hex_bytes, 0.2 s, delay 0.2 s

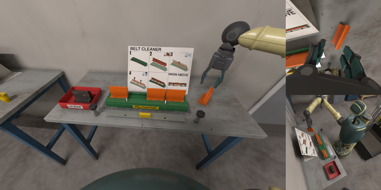R 368 330 483, -1 100 0, 82 1 -57, 56. Camera 1286, 0 66 75, 100 0 0

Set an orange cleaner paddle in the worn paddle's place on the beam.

85284E8C27F280D83F80A
